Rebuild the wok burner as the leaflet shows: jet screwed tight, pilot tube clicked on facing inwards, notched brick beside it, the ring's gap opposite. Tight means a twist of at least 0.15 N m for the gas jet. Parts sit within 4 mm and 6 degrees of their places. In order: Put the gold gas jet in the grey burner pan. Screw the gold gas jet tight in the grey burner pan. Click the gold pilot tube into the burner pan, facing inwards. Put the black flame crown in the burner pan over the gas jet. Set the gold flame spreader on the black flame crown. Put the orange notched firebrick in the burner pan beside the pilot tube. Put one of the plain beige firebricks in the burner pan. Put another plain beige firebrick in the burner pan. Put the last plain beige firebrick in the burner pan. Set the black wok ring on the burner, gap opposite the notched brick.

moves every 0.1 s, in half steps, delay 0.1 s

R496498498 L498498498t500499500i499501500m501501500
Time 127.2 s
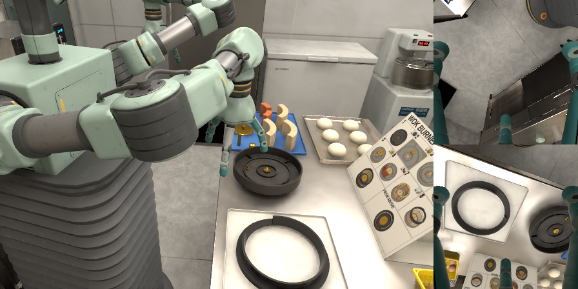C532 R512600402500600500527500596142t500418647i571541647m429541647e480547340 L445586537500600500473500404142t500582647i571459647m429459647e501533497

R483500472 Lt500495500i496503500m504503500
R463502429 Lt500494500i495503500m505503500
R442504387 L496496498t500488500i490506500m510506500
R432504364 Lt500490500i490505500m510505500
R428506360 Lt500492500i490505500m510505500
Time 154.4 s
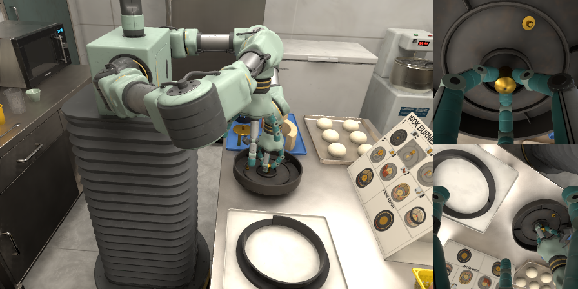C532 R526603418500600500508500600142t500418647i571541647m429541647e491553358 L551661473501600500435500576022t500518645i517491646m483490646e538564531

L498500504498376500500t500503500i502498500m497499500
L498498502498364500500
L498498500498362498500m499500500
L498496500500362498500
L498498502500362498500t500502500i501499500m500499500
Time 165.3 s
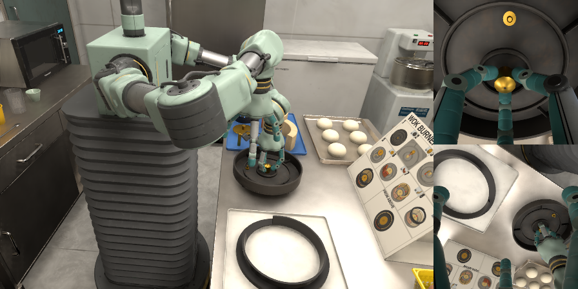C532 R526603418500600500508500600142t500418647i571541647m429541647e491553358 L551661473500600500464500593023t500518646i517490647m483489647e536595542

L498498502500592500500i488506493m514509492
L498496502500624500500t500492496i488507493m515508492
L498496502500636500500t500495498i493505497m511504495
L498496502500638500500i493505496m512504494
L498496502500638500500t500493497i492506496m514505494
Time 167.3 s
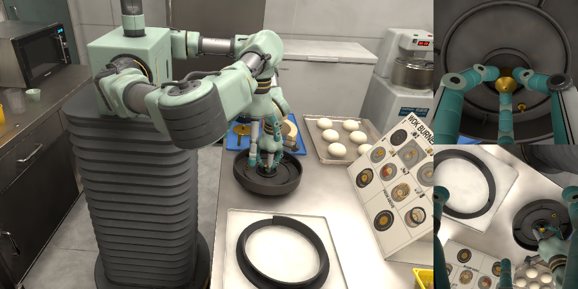C532 R526603418500600500508500600142t500418647i571541647m429541647e491553358 L551662473501600500473500404021t500518646i517492645m484491646e539571535

L496496504502640500500
L496496504502640502500
L496496504502638502500
L496496504500638502500i486505494m512507494
L496496504500638500500
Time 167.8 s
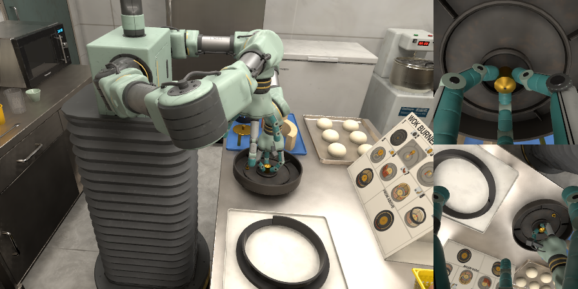C532 R526603418500600500508500600142t500418647i571541647m429541647e491553358 L551662473500600500404500471021t500517646i517492646m485490646e539567533

L496496504500640500500
L496496504500640500500
L498496504502640500500m513508493
L498496504502632500500
L498496504502594500500
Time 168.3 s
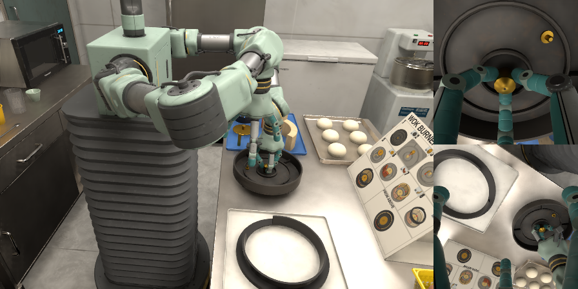C532 R526603418500600500508500600142t500418647i571541647m429541647e491553358 L551662473500600500418500557021t500517645i517491646m484490646e538565532

L498496504500552500500
hold
hold
hold
L498496504500496500500t500494497i490505496m511506495
L498496504500488500500t500498499i497502499m504502499
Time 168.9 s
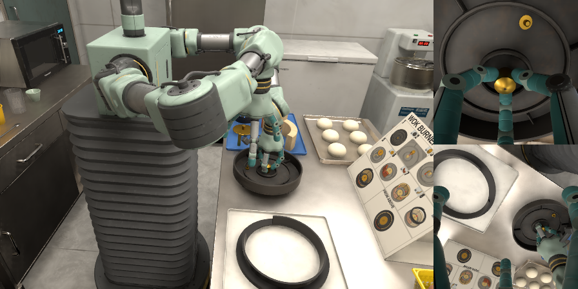C532 R526603418500600500508500600142t500418647i571541647m429541647e491553358 L551662473500600500440500580021t500517645i516490646m483490646e538564531

L498496504500452500500t500501500i501500500m499500500
L498496504500414500500t500502500i502499500m498499500
L498498502500384500500t500503500i502498499m497499499
L498498502500374500500t500504500i502498499m497499499
L498498502500372498500m497499500
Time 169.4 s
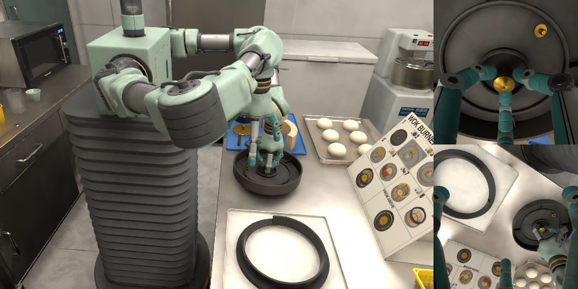C532 R526603418500600500508500600142t500418647i571541647m429541647e491553358 L551662473500600500410500544027t500520646i520489646m481489646e538565532

L498496500500372498500t500502500i501499500
L496498500500370498500t500502500m498499500
L496498502498370498500t500503501i501499501
L496498502498370498500
L498496502498378498500t500497501i498501501m503502500
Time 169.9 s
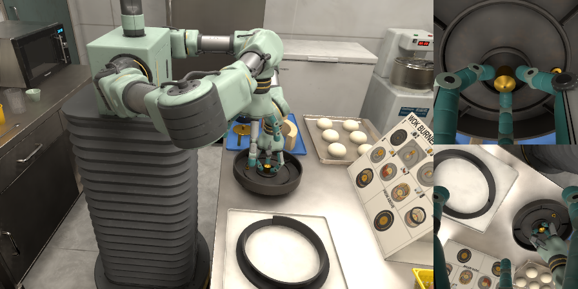C532 R526603418500600500508500600142t500418647i571541647m429541647e491553358 L551662473500600500411501454034t500524646i521488646m478487646e539568533

L498498502500414500500t500488500i490506500m510505500
L498498502500456500500t500488500i490506500m510505500
L498498502500492500500t500497500i495503500m509505500
L498498504500514500500t500495497i495503497m503502498
L498500504500550500500t500489494i487508492m510507493
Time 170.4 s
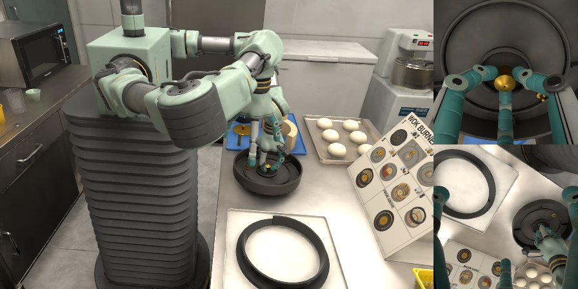C532 R525603418500600500508500600142t500418647i571541647m429541647e491553358 L551661473500600500440501420022t500519648i517490648m484491648e539569534

L498500502500586500500t500483492i481511488m516510489
L498498502500614500500
L496498502500626500500i482512490m516508491
L496496502500628500500t500488494i487511492m513506493
L496496502500624500500t500487494i485512491m515507492
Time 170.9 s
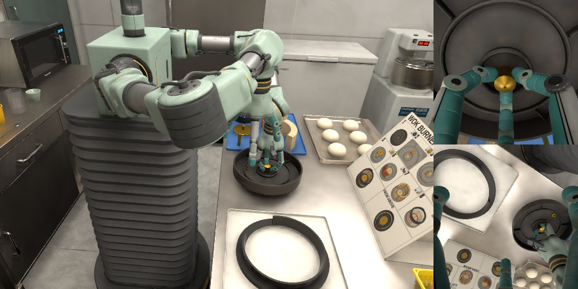C532 R526603418500600500508500600142t500418647i571541647m429541647e491553358 L551662473500600500404500473020t500517647i516489647m485491646e539567533

L496496502500608500500t500488494i486511492m513507493
L496496502502588500500t500488495
L496496502502574500500t500487494i485514491m516507492
L496496502502568500500t500486493i485517489m518508490
L498496504500568502500t500484492i485519488m521508488
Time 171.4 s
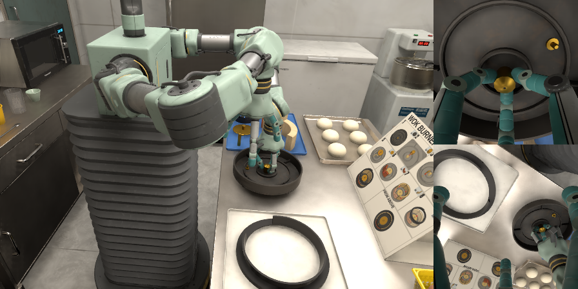C532 R526603418500600500508500600142t500418647i571541647m429541647e491553358 L551662473501600500409500542020t500517647i514487647m483492646e538565531

L498496504500564502500
L498496504500552500500i487521489m522506488
L496496504500538500500m523505489
L496498502500490500500i488522489m523504489
Li489523489
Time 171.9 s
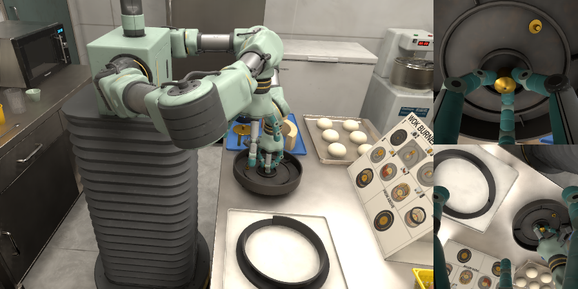C532 R526603418500600500508500600142t500418647i571541647m429541647e491553358 L551662473500600500431500572020t500517647i512486646m483494646e538564531

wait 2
L496496502i488523488m523504488
Lt500489495i490514493m514505493
Lt500497499i498504499m504501499
Lt500501500i501500500m499500500
Lt500502500i502499500m498499500
L496486504t500503500i503499500m498499500
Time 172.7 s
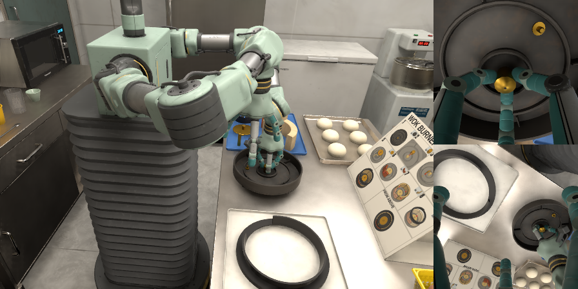C532 R526603418500600500508500600142t500418647i571541647m429541647e491553358 L551662473500600500423500564024t500518647i515486647m482491647e538564531

L493450513500496500500t500506500i505499500m496497500
L487418531500488500500i505500500
L471408571500468500500i504502500m499498500
L453424611498452500500t500500499i501503500m501499500
L442444641498438500500
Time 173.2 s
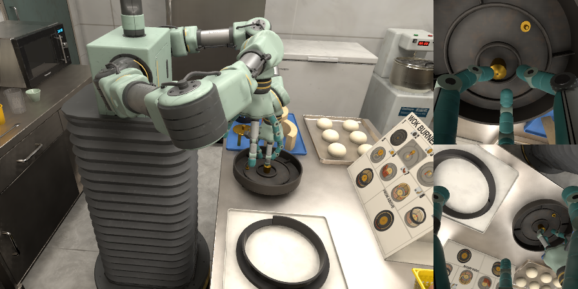C532 R526603418500600500508500600142t500418647i571541647m429541647e491553358 L549650479500600500418500557034t500525647i521486647m478488647e537553542

L437462653500434500500t500498499i498502499m502501499
L435478655500432500500t500495498i494504497m506503497
L433492655500432502500t500501500i499501499m501500499
L433506655500432502500t500497499i495504498m505503498e445518658
L440512641500438502500t500493498i491506496m510506496e441536649
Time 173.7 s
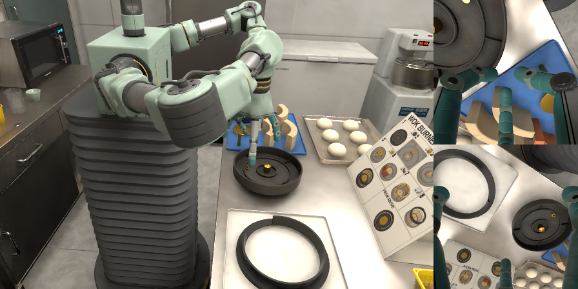C532 R526603418500600500508500600142t500418647i571541647m429541647e491553358 L536644511500600499401500513026t500522646i517490645m482490645e529549574

L457510597500458502500t500488495i485509492m515509492e456534601
Lt500503502i505497503m495497503e477520549
L493500513502494500500m490494505
hold
hold
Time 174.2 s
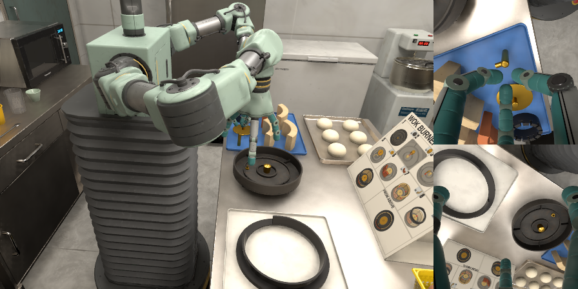C532 R526603419500600500508500600142t500418647i571541647m429541647e491553358 L530646526500600499401500489019t500519646i514492645m485492645e523553588

L498534496502498500500
L498568496502494500500
L496594496e524586483
L498588498e516590494
L498560500e506564503
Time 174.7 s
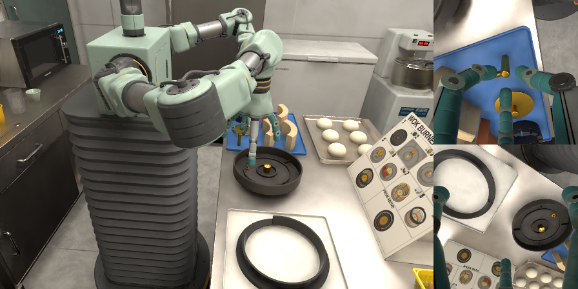C532 R526603418500600500508500600142t500418647i571541647m429541647e491553358 L529657525499600501401500486028t500522647i519489647m481489646e526563585

L498532502t500495500i496502500m503502500
Li495503500m504502500
Lt500494500i495503500
Lt500494500i495503500m504502500
Lt500495500i495503500m504502500
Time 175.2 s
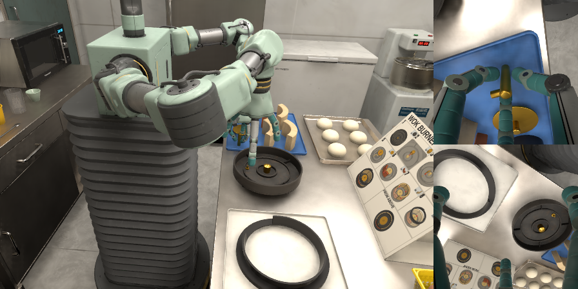C532 R526603418500600500508500600142t500418647i571541647m429541647e491553358 L529663525500600501401500486018t500516647i514492647m484491646e527568585

Lt500495500i495503500
Lt500499499i499501499m504502500
Lt500500499m502501500
L498498500t500495498i493504497m504503498
Lt500491496i488507494m508505495
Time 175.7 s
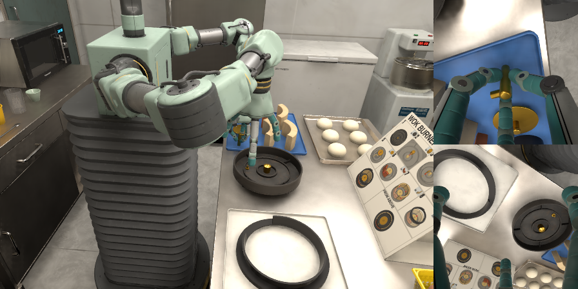C532 R526603418500600500508500600142t500418647i571541647m429541647e491553358 L529663525500600501401500486012t500514647i512493647m488493647e527568585

hold
hold
Li490506495
L500498500
hold
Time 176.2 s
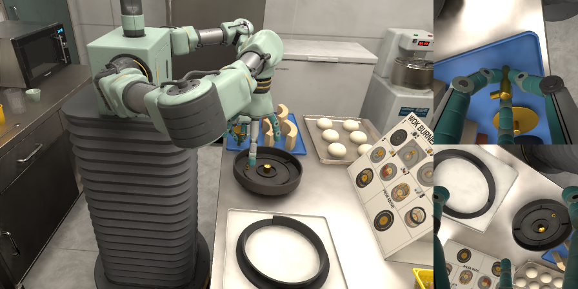C532 R526603418500600500508500600142t500418647i571541647m429541647e491553358 L530663525500600501401500486009t500512646i510494647m488493646e527568585

hold
L498498500
hold
hold
L498476500
L499454492
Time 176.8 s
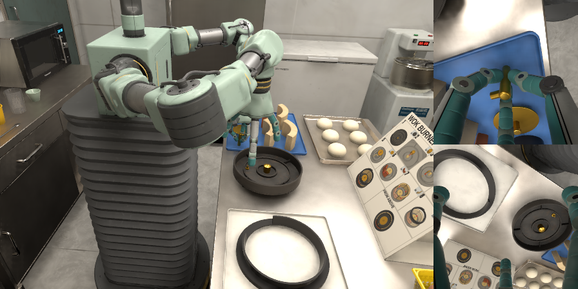C532 R526603418500600500508500600142t500418647i571541647m429541647e491553358 L530663525500600501401500486009t500512646i510494647m488493646e527567585

L502426460500504500500
L504416419500508500500
L508416383500512500500
L510428362500514500500t500493497m509504495
L511448352500514500500
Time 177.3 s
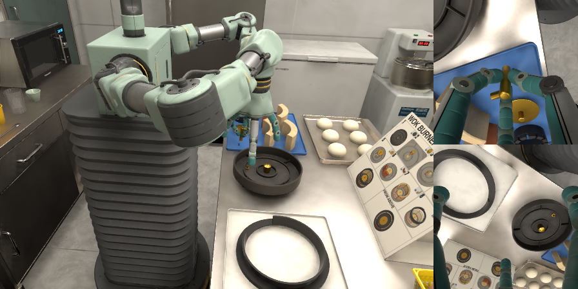C532 R526603419500600500508500600142t500418647i571541647m429541647e491553358 L531649512500600501400500491009t500512646i510494647m488493646e532557572

L511468346500514500500
L511490344500514500500
L509504350500512500500
L505508393
L500504444498504498500t500492497i490507494m510505495
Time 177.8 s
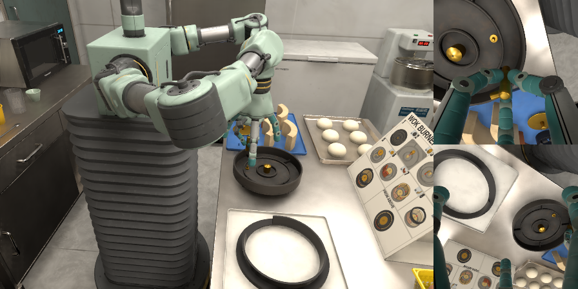C532 R526603418500600500508500600142t500418647i571541647m429541647e491553358 L534645480499600502400499501009t500512646i510494647m488493646e538558541

L499500486498502498500t500491496i488508493m511506494
Lt500493497i491506495m509504496
hold
hold
Lm509505495
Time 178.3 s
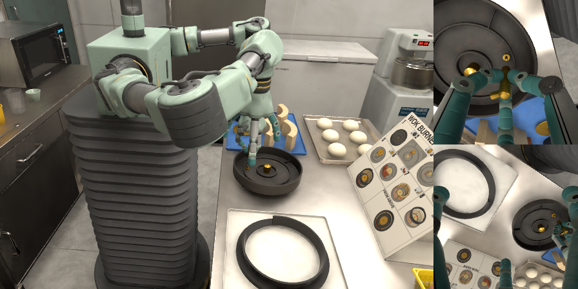C532 R526603419500600500508500600142t500418647i571541647m429541647e491553358 L534645476500600501400500502009t500511647i510494647m488493646e538558540

L498500500
L496510502496504500500
L495526507494508499500
L497540506494508499500
L496546504
